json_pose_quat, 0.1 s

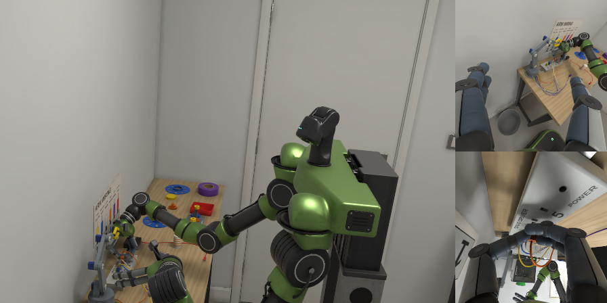R 672 -323 53, -12 58 -80, -89 -42 -18, 0, tips 0 -10 130, 12 0 128, -12 14 131. L 499 138 315, 67 -63 -39, -63 -76 14, 126, tips 0 75 145, 12 -74 147, -12 -74 147. Base. Camera 255 1310 1046, 3 -95 -30, -99 -6 9
{"right": {"position": [0.672, -0.323, 0.053], "rotation": [0.233, -0.817, 0.484, 0.209], "gripper": 0.000, "thumb": [0.000, -0.010, 0.130], "index": [0.012, 0.000, 0.128], "middle": [-0.012, 0.014, 0.131]}, "left": {"position": [0.499, 0.138, 0.315], "rotation": [0.243, 0.797, -0.245, 0.496], "gripper": 0.126, "thumb": [0.000, 0.075, 0.145], "index": [0.012, -0.074, 0.147], "middle": [-0.012, -0.074, 0.147]}, "base": [0.000, 0.000, 0.000]}

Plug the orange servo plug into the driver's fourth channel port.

{"right": {"position": [0.671, -0.323, 0.053], "thumb": [0.000, -0.004, 0.126], "index": [0.012, -0.001, 0.127], "middle": [-0.012, 0.000, 0.122]}, "left": {"position": [0.499, 0.139, 0.315]}}
